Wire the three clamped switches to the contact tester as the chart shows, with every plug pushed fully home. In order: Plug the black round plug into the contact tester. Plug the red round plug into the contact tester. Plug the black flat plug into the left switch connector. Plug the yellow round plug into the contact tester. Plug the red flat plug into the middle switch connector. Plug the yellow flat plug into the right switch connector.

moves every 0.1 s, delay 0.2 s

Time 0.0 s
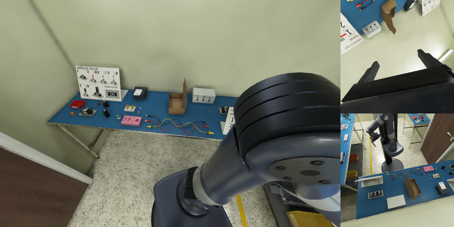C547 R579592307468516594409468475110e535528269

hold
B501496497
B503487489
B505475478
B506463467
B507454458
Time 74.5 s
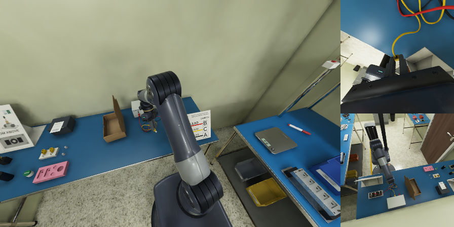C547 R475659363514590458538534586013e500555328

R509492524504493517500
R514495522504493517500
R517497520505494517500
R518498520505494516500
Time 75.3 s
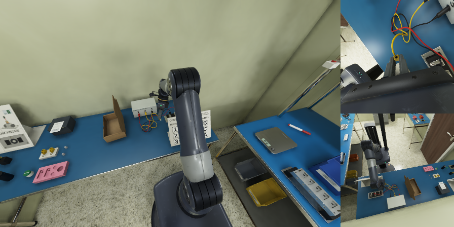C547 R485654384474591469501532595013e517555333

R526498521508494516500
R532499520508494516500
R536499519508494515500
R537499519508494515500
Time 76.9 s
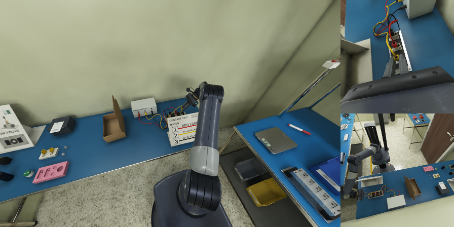C547 R528666413436574482472500596013e549582351

hold
hold
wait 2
R499498498
hold
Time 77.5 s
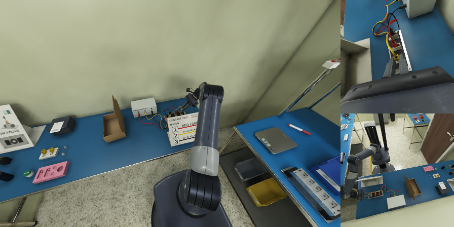C547 R528666413436574482473500596013e549582351

hold
hold
R500500499
R499500498
R498501497
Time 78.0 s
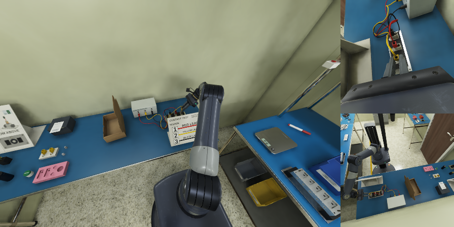C547 R527666413436574482473500596013e548582351

R497501498
R498503498
R499504499
R500505499
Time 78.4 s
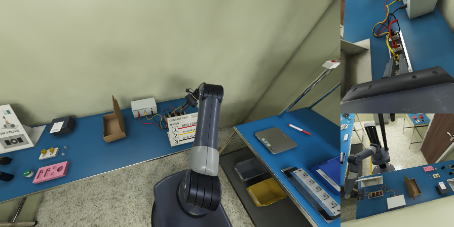C547 R526667412436574482473500596013e548582351

R500505499
R500505499
R500507498
R500509498
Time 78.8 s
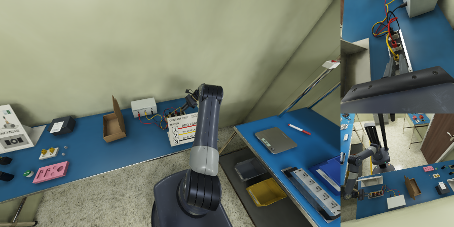C547 R526668413435574482473500596013e548583352

R500500499
hold
hold
R500500499500500500500
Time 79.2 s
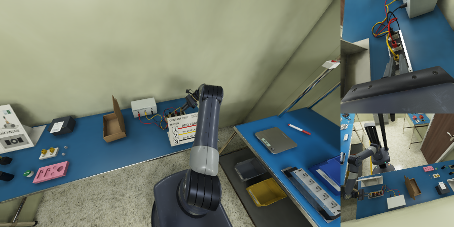C547 R526668413435574482473500596013e548583351

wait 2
R499499498
R499498498
R500497499
hold
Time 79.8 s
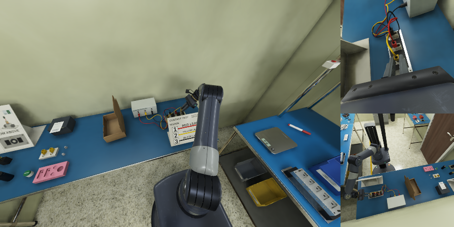C547 R526668412435574482473500596013e548582351

R502499499
R501502499
R500503500
R500504500
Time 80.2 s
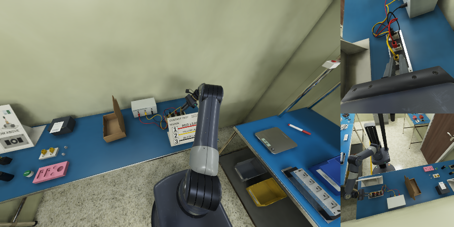C547 R527668412435574482473500596013e548583351

R499505500
R499505500
R499506499
R499506499
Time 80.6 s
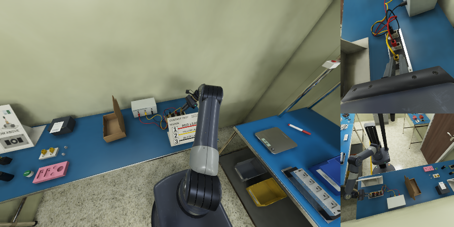C547 R527670413435574482473500596013e548584352

R499506499
R499506498
R499506498
hold
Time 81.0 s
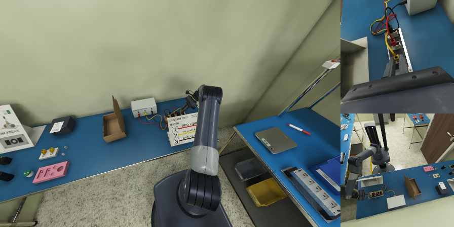C547 R527671413435574482473500596013e548585352

R500500500500500500500
R499500499500500499500
hold
hold
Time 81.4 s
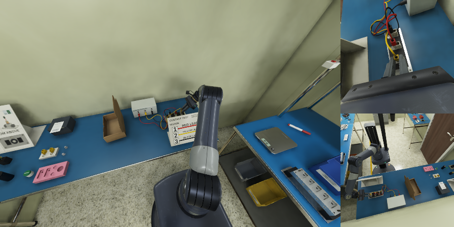C547 R527671413435573482473500596013e549585352

hold
hold
R499500499500500500514
R499500499500500500511
hold
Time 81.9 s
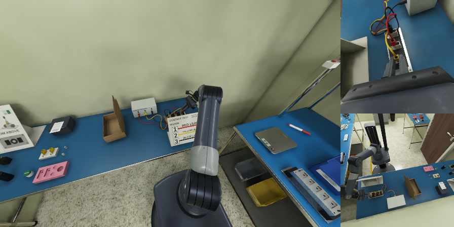C547 R527671413435574482473500596014e548584352

hold
hold
R503495499
R507490500
R513481503501500499505
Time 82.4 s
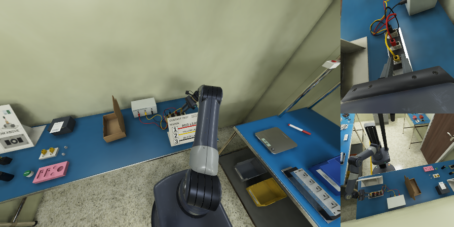C547 R527671413435574482473500596024e549584352

R517472505502500498500
R515465504505501496500
R510463501508503493500
R506461498512504491500
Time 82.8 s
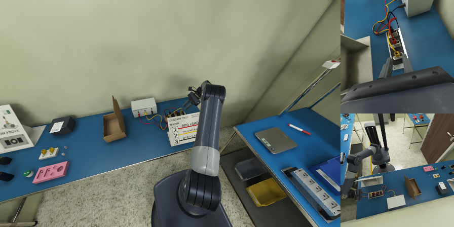C548 R533660415438577485473497596029e550579349

R504459496514504489504
R503460492514504489500
R502462488515504489509
R501465485514504489500
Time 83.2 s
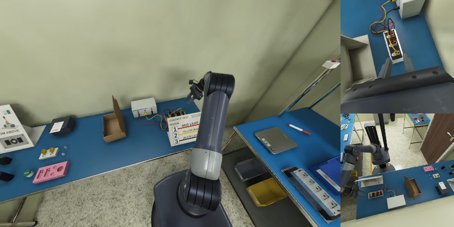C547 R535642413450586505478482596033e546557335

R499468484513503490504
R498476487510502493500
R500485491507502495500
R500492495
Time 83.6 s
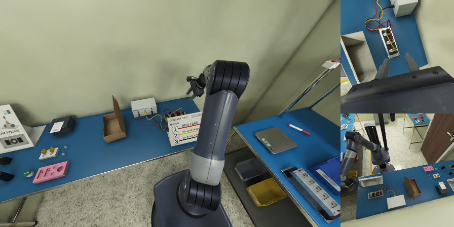C547 R535629408463590524479466592046e540542318

hold
hold
hold
hold
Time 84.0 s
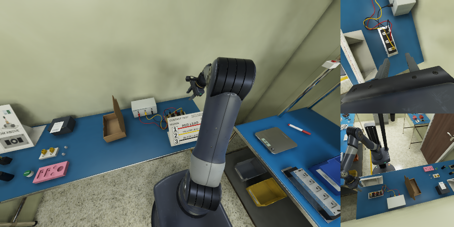C547 R535627406465590527479464591046e539540315

hold
hold
hold
hold
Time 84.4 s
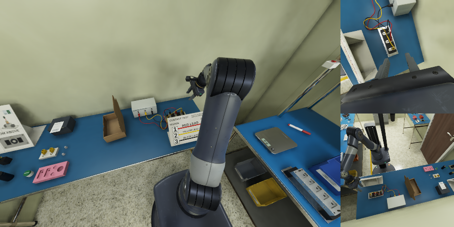C547 R535627406465590527479464591046e539540315

hold
hold
hold
hold
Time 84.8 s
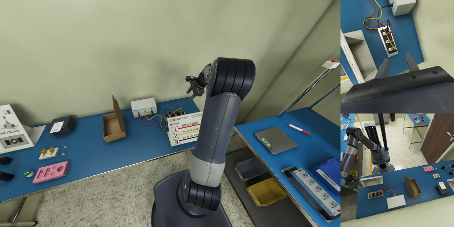C547 R535627406465590527479464591046e539540315

done
